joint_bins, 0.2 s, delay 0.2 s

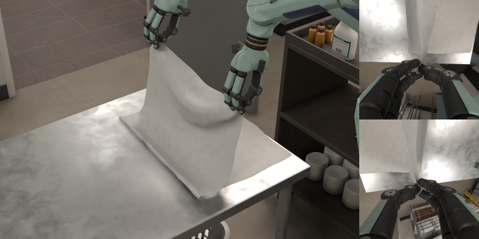R joints 4 52 14 41 -46 81 -63, 851 -243 290, 35 18 -92, 64 67 38, 0, tips 0 -7 177, 15 5 179, -15 9 178. L joints -46 29 -19 101 -45 70 67, 553 72 272, 17 17 -97, -69 -68 -25, 0, tips 0 8 176, 15 -6 179, -15 -1 177. Torso joints 584. Camera 483 1478 1191, 14 -81 -57, -99 -17 0

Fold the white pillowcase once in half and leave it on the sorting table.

128 123 133 137 133 103 142 1 128 128 128 128 128 128 128 128 128 132 130 128 117 127 136 117 1 128 128 128 128 128 128 128 128 128 128
